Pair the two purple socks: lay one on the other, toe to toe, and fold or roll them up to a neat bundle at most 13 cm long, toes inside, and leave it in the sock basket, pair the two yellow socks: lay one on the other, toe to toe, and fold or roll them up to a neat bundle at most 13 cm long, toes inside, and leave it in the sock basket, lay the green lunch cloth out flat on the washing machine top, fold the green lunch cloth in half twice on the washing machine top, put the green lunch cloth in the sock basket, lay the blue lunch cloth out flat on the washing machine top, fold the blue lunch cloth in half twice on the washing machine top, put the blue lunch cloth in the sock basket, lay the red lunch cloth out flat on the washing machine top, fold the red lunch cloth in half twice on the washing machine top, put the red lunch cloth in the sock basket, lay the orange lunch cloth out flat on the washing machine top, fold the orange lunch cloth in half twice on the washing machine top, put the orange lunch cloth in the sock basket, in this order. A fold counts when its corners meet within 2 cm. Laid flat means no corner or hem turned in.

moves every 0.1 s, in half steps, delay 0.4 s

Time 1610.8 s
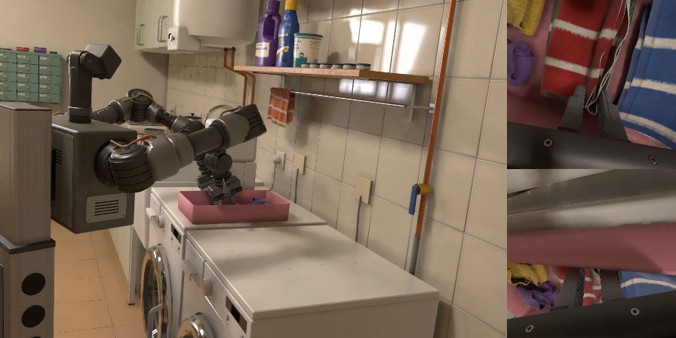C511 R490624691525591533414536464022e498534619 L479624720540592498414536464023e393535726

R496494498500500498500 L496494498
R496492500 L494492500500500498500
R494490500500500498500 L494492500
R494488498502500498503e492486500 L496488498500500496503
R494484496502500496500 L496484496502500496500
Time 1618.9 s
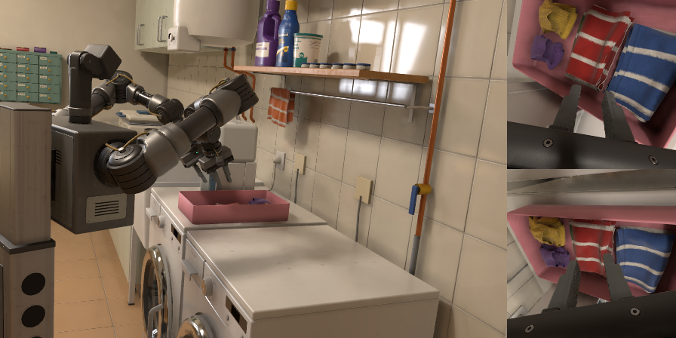C511 R484595686534587536426548453030e489513613 L466598716556582508428554456029e373519730

R512462480494474474500 L472460498494474488500
R510460482494472474500e486464476 L472458498494474486500
R510460482494472474500 L470456498494474486500
R512460482494472474500 L472456500496474486500e476464482
R512458480494472472500 L472454500496474486500
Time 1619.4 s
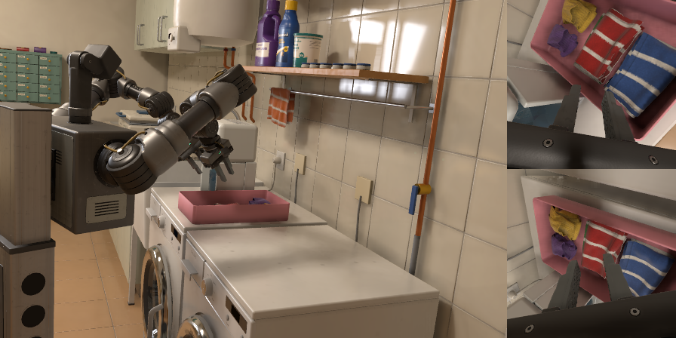C511 R486588682542582540446557438030e488508609 L461590715561577515442557441029e367515730

R512456480494472472500 L474454500494474486500
R510456480494472472500 L474454500494474484500
R510458484494472472500 L474456502494476484500
R510458484496472474500 L476456502494478484500
R510460484496474474500 L480456500494480484500
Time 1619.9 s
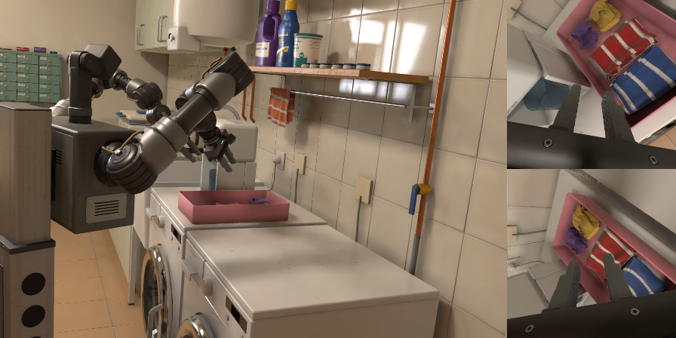C511 R489576677550572548481563425030e485498600 L453577715566570527468560427029e358506727

R510460484498476476500 L482458500496482486500
R508462486498478476500 L486460502496486486500e478476480
R506464488500480478500 L488462504496488486500
R506464490498482478500 L492462506494490484500
R508464490498484478500e498486468 L494462504494492484500
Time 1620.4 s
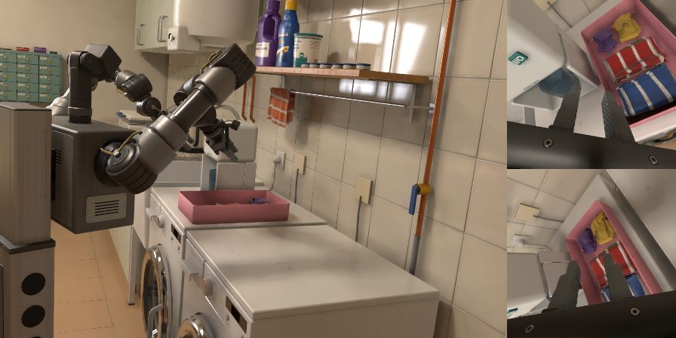C511 R491567673553563556511561421030e486495592 L447567716569562536489559420029e354500723

R508462490500484476500 L494462504492494482500
R508460488500484476500 L492460504490494480500
R508456486500484474500 L494458504488494478500
R508456488500484474500 L494456506488492478500
R508454488500484472500 L496456506488492478500
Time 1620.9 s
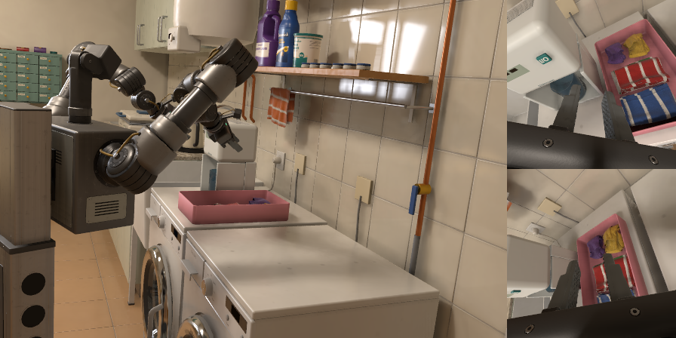C511 R493557670555552565538554425030e487491582 L445557717574554540505554416029e346496721

R510454488500484472500 L496454506488494478500
R508454488500484472500 L496454504488494476500e468506506
R508454490502484472500 L494452506486494474500e466506504
R508454488502484472500 L494454506486494474500e468506504
R508454488502484472500 L494454506486494474500
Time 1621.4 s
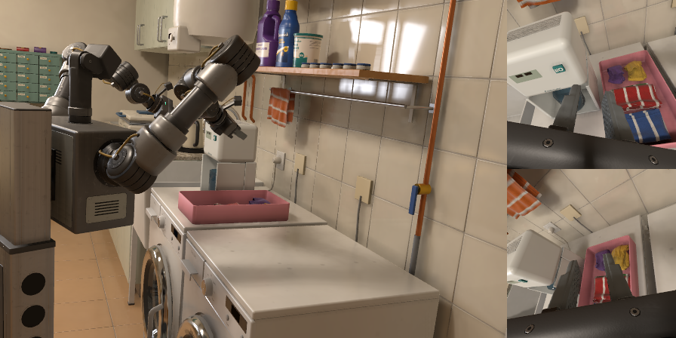C511 R495545667556539573560542432030e489491572 L443546718581543539520543412029e337498723

R506456490502486474500 L496456504488496476500
R506458490502486474500 L496458504488496476500
R506460492500486476500e520520454 L496460506488496478500
R506462490502488476500 L496462506488496478500
R506464490502488478500 L496464506490496480500
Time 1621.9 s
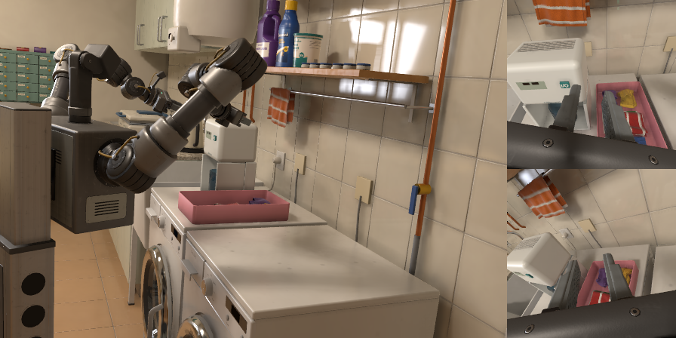C511 R497534664553525581577526442030e493494561 L442534719587529539532526409029e330500724

R504468492502488480500 L496466504490496480500
R504470494502490484500 L496470504490498482500
R504474494502492486500 L498474504492498484500
R502478496500492488500 L496480504494498488500
R502482496500494488500 L496482502496498490500
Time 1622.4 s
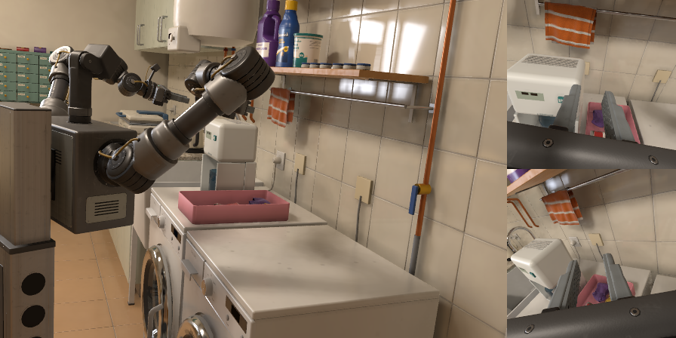C511 R499524662548515587587510451030e499500551 L441524721590517540539510408029e326502725

R502488496 L498488502496498494500
R500492498502498496500 L500492502498500496500e496496496
L500496500498500498500e498496496
Le498498498
hold
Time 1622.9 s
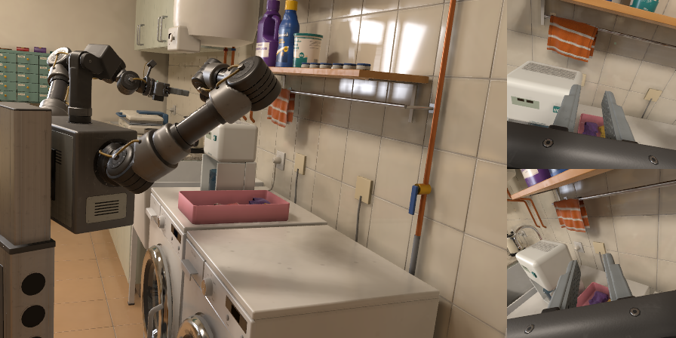C511 R499519660544510589590501456030e502504546 L440519721591510541541501409029e324503726

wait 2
L500500500 B500500504
B500500510
B500500519
B500500527
L496500502 B500500534
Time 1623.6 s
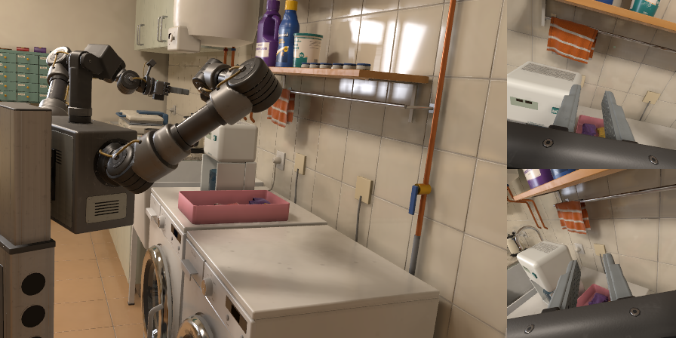C511 R499519660544509590590500456030e502504546 L440519721591509541541500409029e324503725

R498500502 B500500540
B500500547
B500500554
B499500560
R498498502 L498500502 B499500565
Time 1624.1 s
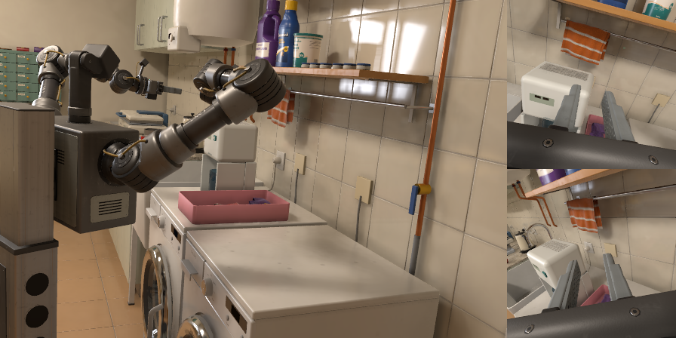C511 R494519670537509593593500463030e505505556 L430519726588509547548500412029e314503721

B499500570
B500500575
L498500500 B500500577
B499500580
B499500583
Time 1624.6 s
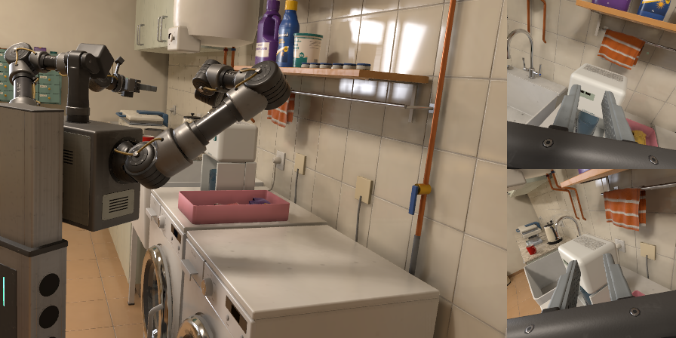C511 R474519696515509599599500485030e511504592 L399519737574509566566500425029e283503703

R498498498 B499500585
B499500586
R498500500 B499500585
B499500585
B499501584
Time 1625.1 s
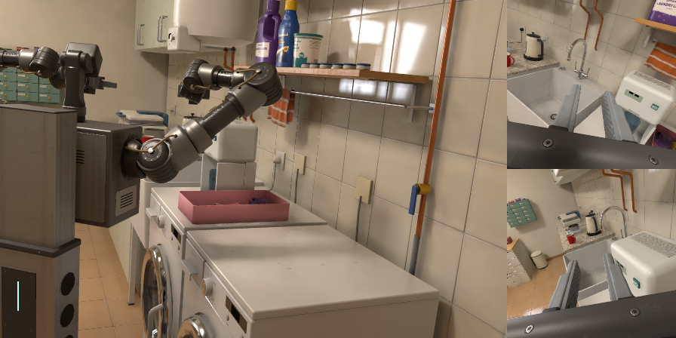C511 R440519722485509599599500515030e505504633 L356519739552509585585500448029e255503672

B499501582
B499501579
B499501576
B499501572
B499501567
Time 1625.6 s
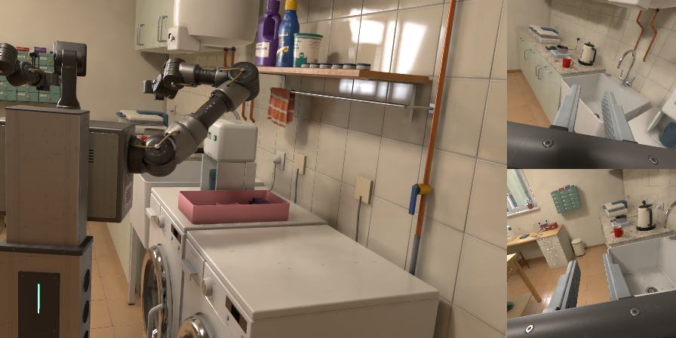C511 R397519737455509589589500545030e487504673 L312519727523509597597500477029e237503633

B500501562
R504500500 B500501556
B499501549
L502500502 B499501543
B499501537
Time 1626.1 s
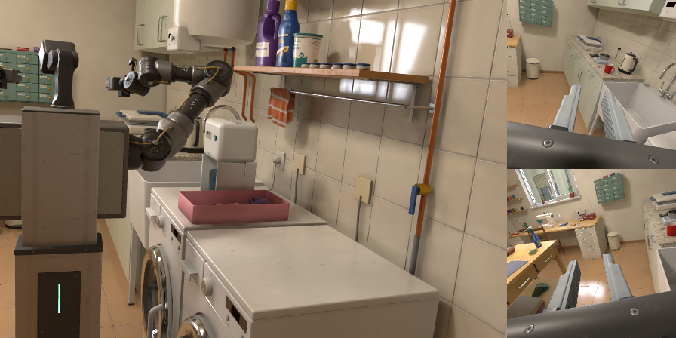C511 R358519738433509574574500567030e463504700 L279519706496509600600500504029e232503597

B499501530
B499501522
R502500500 L502500502 B500501514
R504500502 B500501507
R504500502 B504501501
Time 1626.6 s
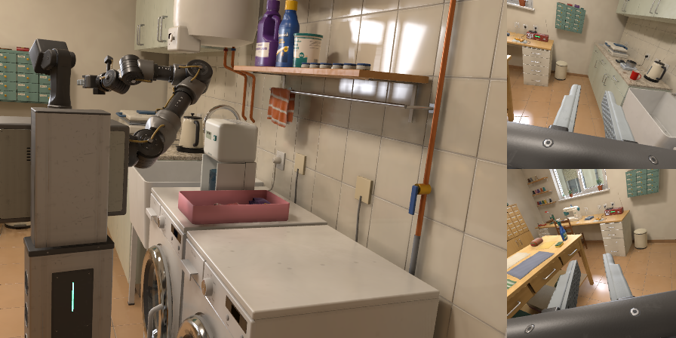C511 R336519735423509563563500578030e448504711 L263519691481509598598500519029e233503579

B512501499
B523501497
L494504506 B534500493
B544500489
B553499490
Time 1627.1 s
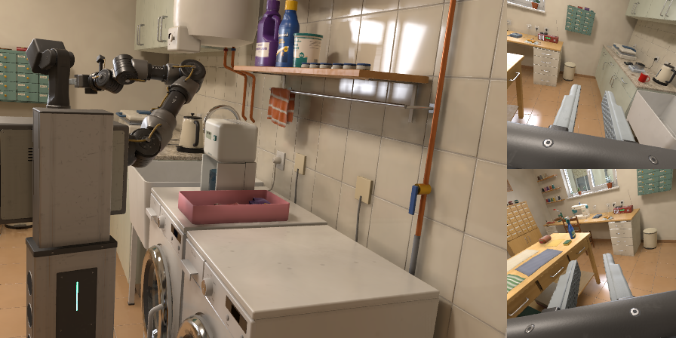C511 R329519733419508559559500581030e441505718 L258519686476509597597500524029e234503572

B559499490
B564499491
B567498493
B569498494
B568498496
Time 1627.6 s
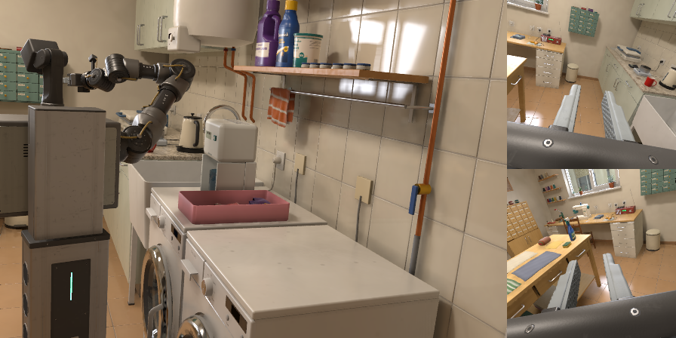C511 R317519749419509558558500581030e430505732 L247519700475509596597500525029e224503587

B566498498
B562498499
B556498500
B548499501
B539499503
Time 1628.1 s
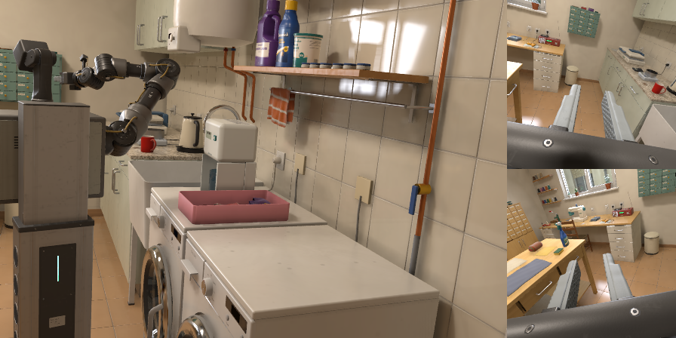C511 R297519782420509559559500581030e408505766 L226519734476509597597500524029e200503623

B530499503
B518499501
B508499501
B502499499
B501499493
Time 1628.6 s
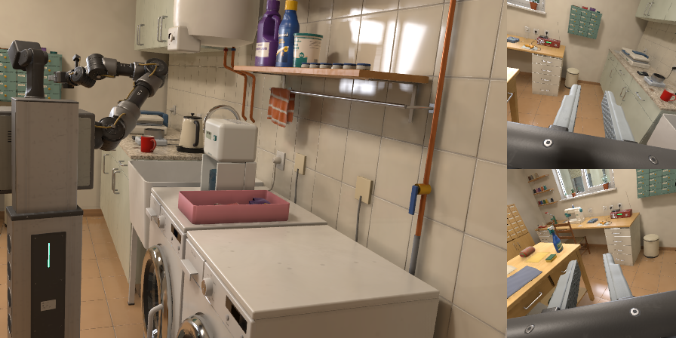C511 R282519804420509559559500580030e395505786 L211519757477509597597500524029e186503644

B503499485
B505499479
R500502506 B506499473
L502500504 B507498468
R504498498 B509498462
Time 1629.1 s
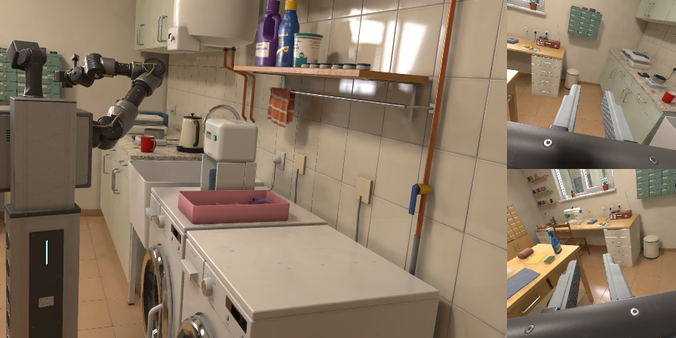C511 R282519806421508560560500580030e396505787 L211519760478509597597500522029e184503649

B510498457
B511498453
B513498448
B514498443
R502500500 B515498439
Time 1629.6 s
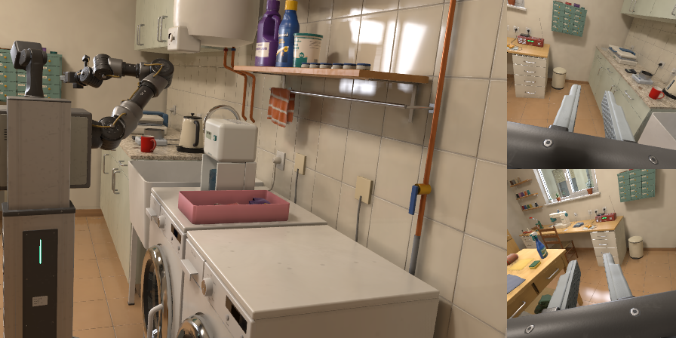C511 R298519814428508569570500572030e409505780 L221519777490509599599500510029e181502671

B515498436
L502500500 B516498431
R502500500 B517498428
L502500500 B518497424
B518497423
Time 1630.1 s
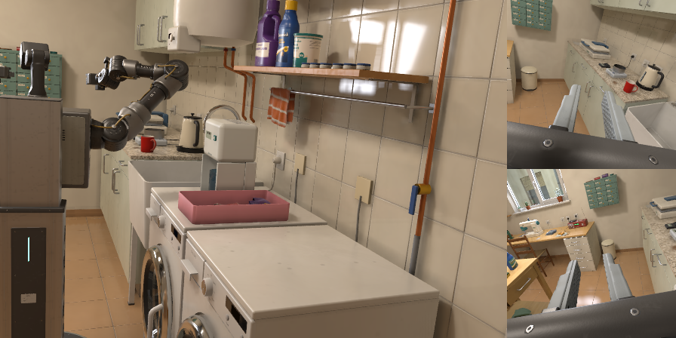C511 R326519822445509583583500555030e428505765 L243519803511509599599500489029e182502709

B518497421
B518497421
B519497418
B520497418
B520497419
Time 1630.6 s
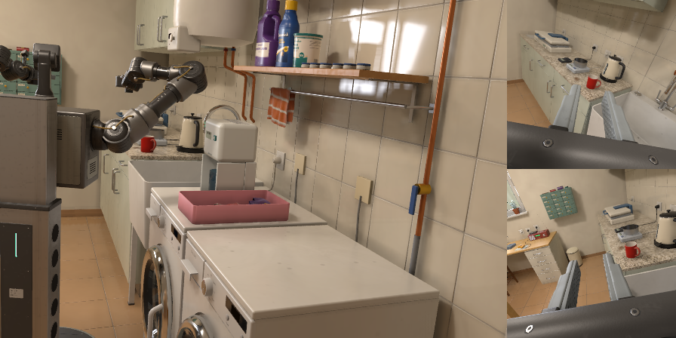C511 R366519824471509595596500529030e448505739 L281519829539509592592500461029e195502756

B519497418
B519497421
B519497420
B519497423
B518497424
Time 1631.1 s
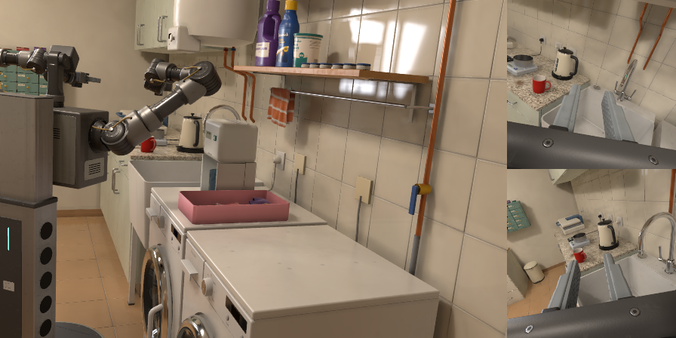C511 R409519812503509600600500497030e459505704 L330519843566509574575500434029e226502802

B518497425
B517497429
B516497433
B515498435
B515498438
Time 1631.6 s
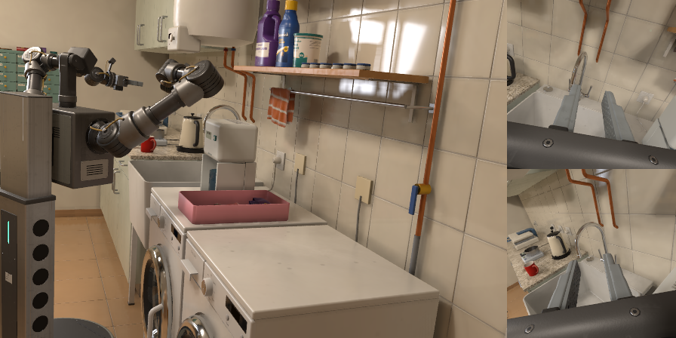C511 R445519787534509594594500466030e459505669 L380519842586509550550500414029e269502835

B514498439
B512498444
B511498448
R496498500 B510498452
B509498456
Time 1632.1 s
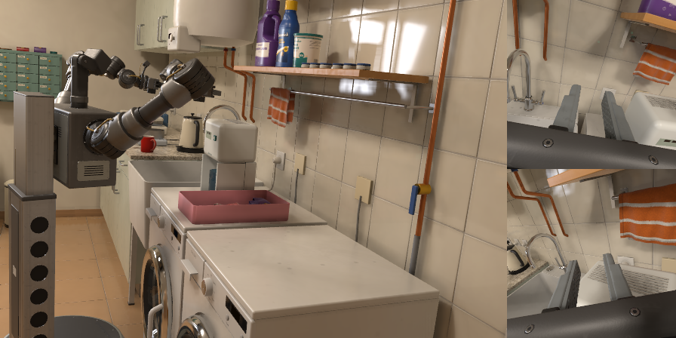C511 R468519758558509581582500442030e451505642 L420519828596509525525500403029e310502852

L498500502 B508498461
B508498465
B506498471
B505498476
R498500502 B503498482
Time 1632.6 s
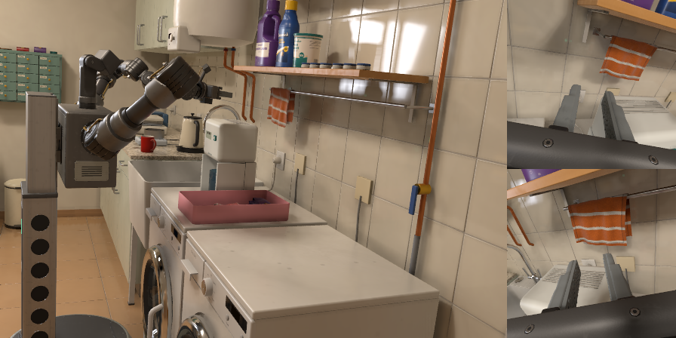C511 R479519737570509570571500429030e443505628 L443519814599509509509500400029e335502856

R498498504 L496498502 B502498487
hold
hold
hold
hold
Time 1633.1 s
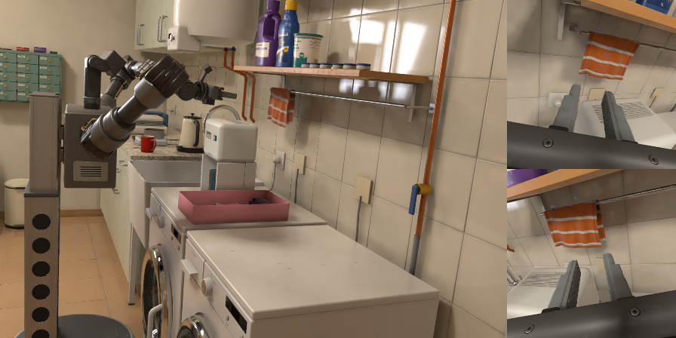C511 R483519724577509563563500422030e437505619 L456519804600509499499500400029e352503857

hold
hold
hold
hold
R504500502500498500500 L502500502500502500503 B500500500
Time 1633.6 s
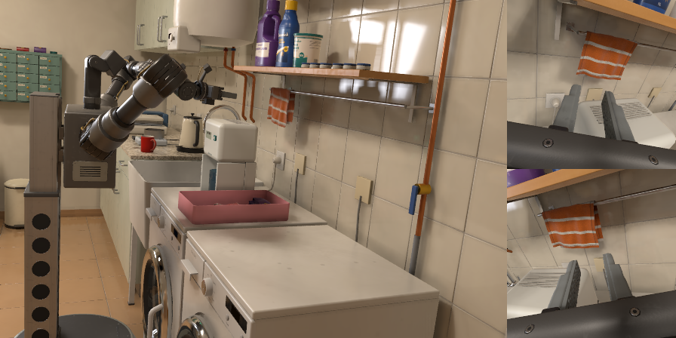C511 R483519723578509562562500422030e436505618 L456519804600509498498500400029e353503857

R510502502 L506500506
R518504506500494498500 L514502512500504498500
R524506510502492498500 L522506516500508498500
R532508512502490498500 L528508522500510498500
R538508516502486498503 L532506526500512498500
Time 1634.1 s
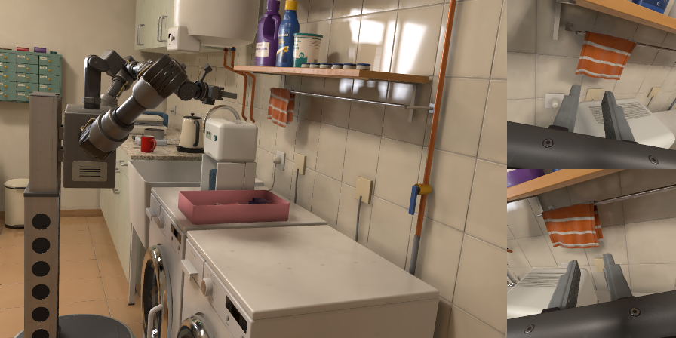C511 R484519723577509563563500422030e437506618 L457519804600509497497500400031e353504858

R542510518502484498500 L536506528498512496500
R546512518504482498500 L538506528498514496500
R550512518504482498500 L542508530500516496500
R552512520504482496500e524548496 L544508532500518494503
R554514520504480496500 L544510532500516494500
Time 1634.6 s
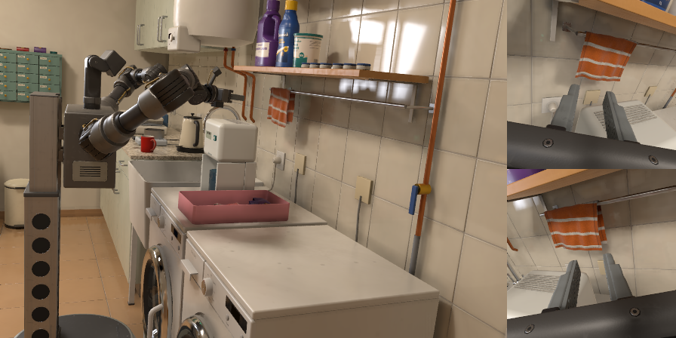C511 R492521727571507570570500429033e444517614 L464520809599507489489500401032e354516866

R552514520504480496500 L544510532498516494500e512536512
R550514520504480498500 L544510528498518496500
R548514520504480498500 L544510524500518496500
R544514518504482498500 L540510522500516494500
R542516518504484496500 L538512518498514494500
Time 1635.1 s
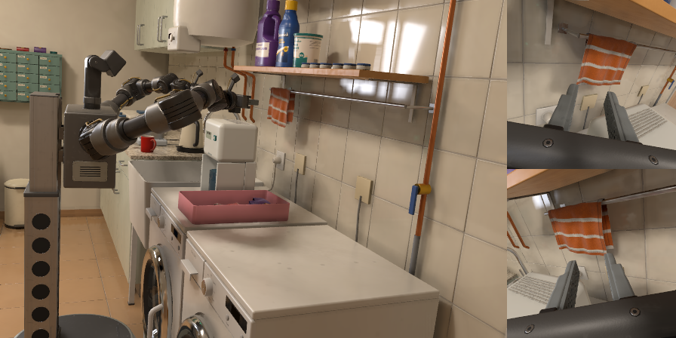C511 R505524732559503581581500441033e451530614 L475523817597503475475500403035e357528871

R538516518504484498500 L538514512498514496500
R536518520504484498500 L538514506498516496500
R536520522504482498500 L542518502498518496500
R536526526504482498500 L544520500498518496500
R536528530504482498500 L548524496498518496500
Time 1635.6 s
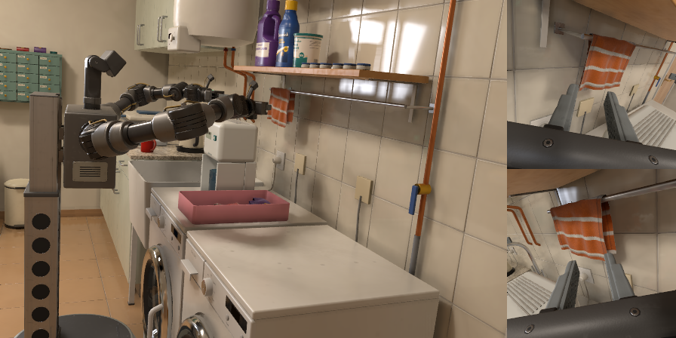C511 R517528737546500589589500454033e457538619 L486526822592500462462500408035e363535872

R536528534504482500500 L548524494496518496500
R536528534506480500500 L548526490496518496500
R534530534506480498500 L548528490498520496500
R532532532506482498500 L548528490498520496500
R530530530504484498500 L546526488496518496500
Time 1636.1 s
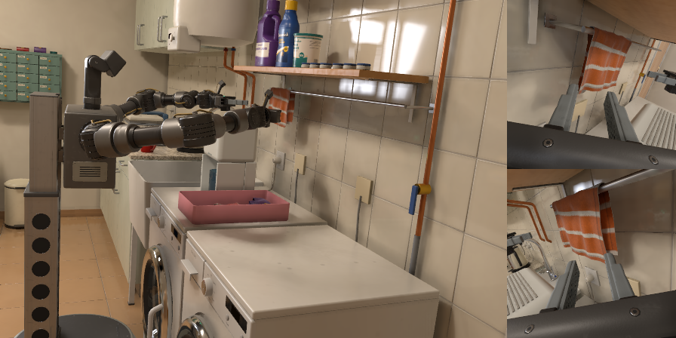C511 R526534744531496595595500469033e463544629 L497531822585496447447500415035e375541869

R526526528504484500500 L540524488496516496500
R522522526504486500500 L534522488498514496500
R518520524504488500500 L528518490498512496500
R516518520504490498500 L524518492498510498500
R512512514502494500500 L518512494
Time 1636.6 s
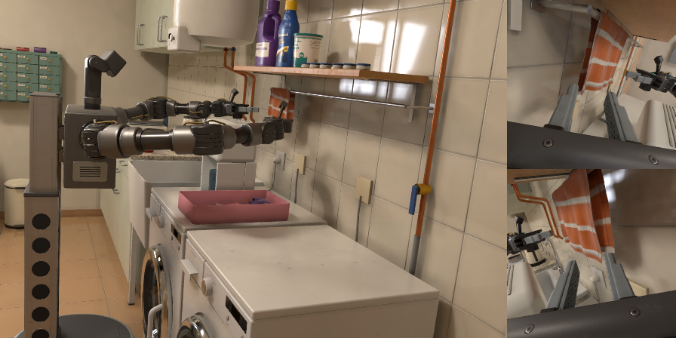C511 R534542751515492599599500485033e469553644 L509538819575492434434500425035e390548862

R506508508502496500500 L512506496500504500500
hold
hold
hold
hold
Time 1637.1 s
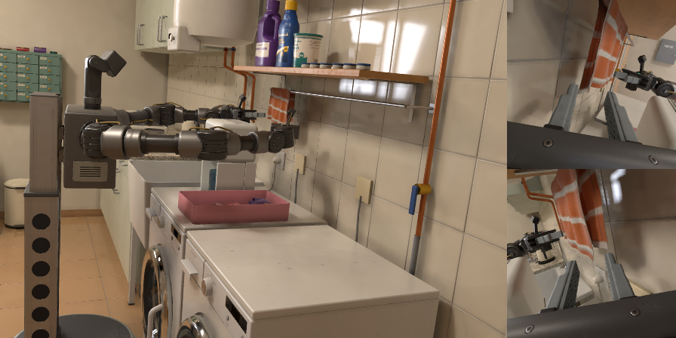C511 R538546756507490599600500493033e471558656 L515541817569490429428500430035e399553856

R500500504 L502500498
R500500508500498500500 L504500494500502500497
R498500512500496500500 L506500490500504500500
R498500516500496500497 L508502488498506500500
R498500520500496500500 L510502486498508500500
R496500524500494500500 L512500484500508498500
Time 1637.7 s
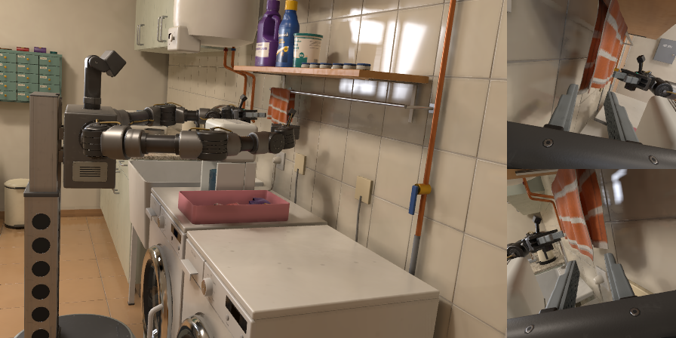C511 R538546757506489599600500494033e471558657 L515541816569490428428500431035e400553855

R496500522 L512498482
R498500522500498500500 L512500482500502500500
R498498520 L510500482500502500497
R496498522 L510498484
R496498522500500500497 L512498482
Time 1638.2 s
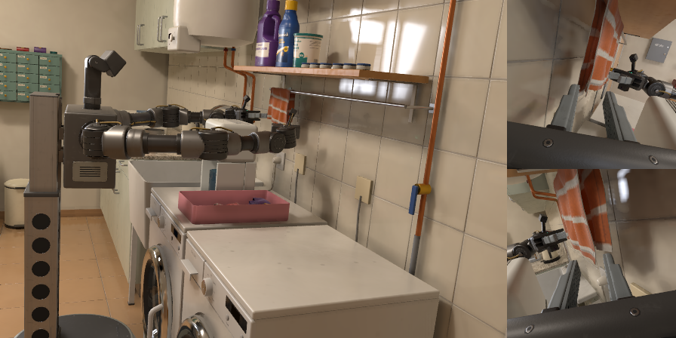C511 R537546762502489599600500498030e471558664 L518542813564489424424500435032e405555850

R496498524 L512498480
R496498522 L512498480
R496498520 L510498482
R496498516 L508498486
R498498512 L504498490500500500497
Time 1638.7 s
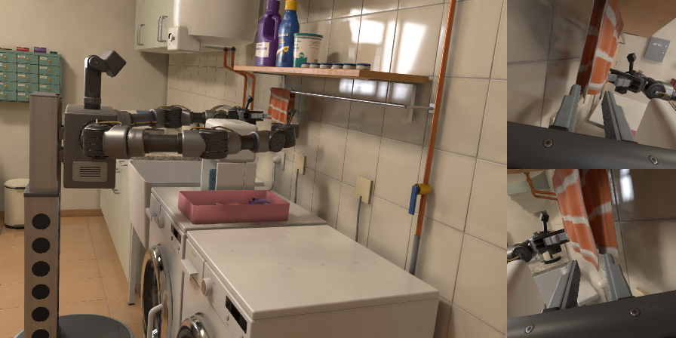C511 R537546767502489599600500498027e471558669 L520541809564489424423500436029e408555846

hold
hold
hold
hold
hold
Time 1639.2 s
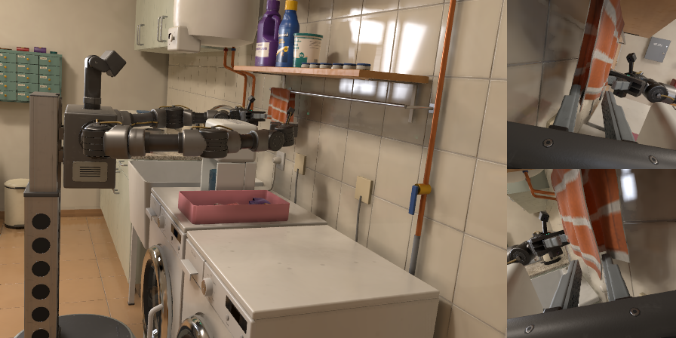C511 R536546771502489599600500498027e471558673 L522541805564489424423500436026e410555844

R500500500500500500493 L502500500500500500495
R500500500500500500488 L502500502500500500490
R502500500 L502500502
R504500498500500500490 L502500504500500500495
R506498498 L504500504
R506498500500500500497 L504500504500500500497
R506500500 L504498504
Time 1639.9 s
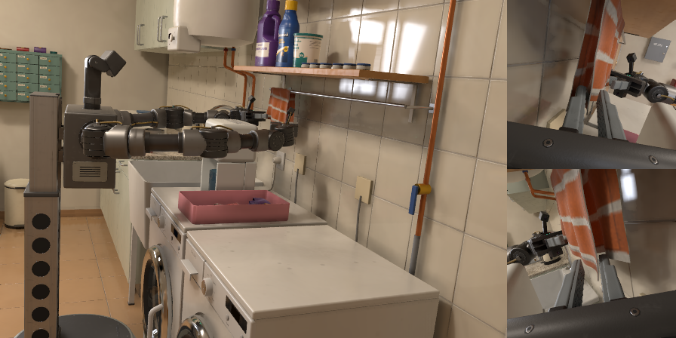C511 R536546771502489599600500498015e471558673 L523541805564489424423500436016e411555843

R506500500500500500495 L502498504500500500495
L502500504
R502500500 L502500502
hold
hold
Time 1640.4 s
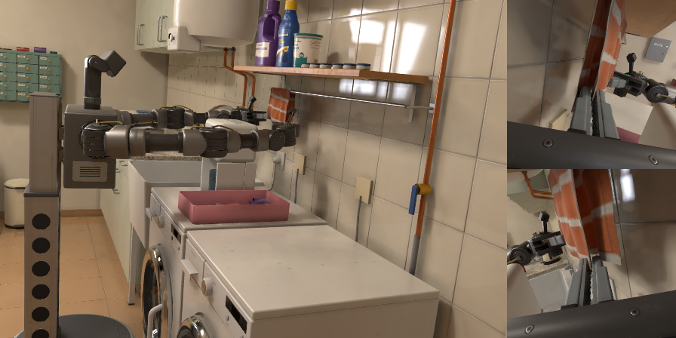C511 R538546771502489599600500498002e470558677 L524541806564489424423500436002e412555841

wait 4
R498496498500498502500 L498498500498500502500
R496494498498498504500 L498496498498500506500
R494492498498496508500 L496492498496502508500
R492488496496496512500 L494490498494504512500
R490486496496494518500 L492488498492504516500
